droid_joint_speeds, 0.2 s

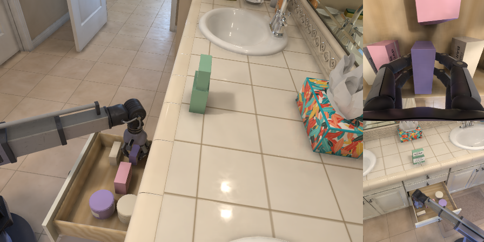R joints -80 129 129 0 -90 -143, 179 727 51, 0 0 -100, -73 -68 0, 26, tips 18 -21 147, 18 21 147, -18 20 146, -18 -22 146. Torso joints 407. Camera 822 367 930, -54 51 -67, 61 78 10

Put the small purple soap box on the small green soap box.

[0.00, 0.000, 0.000, 0.00, 0.00, 0.00, 0.91, 0.000, 0.000, 0.000, 0.000, 0.000, 0.000, 0.000, 0.000, 0.000, 0.000, 0.000, 0.000, 0.098]
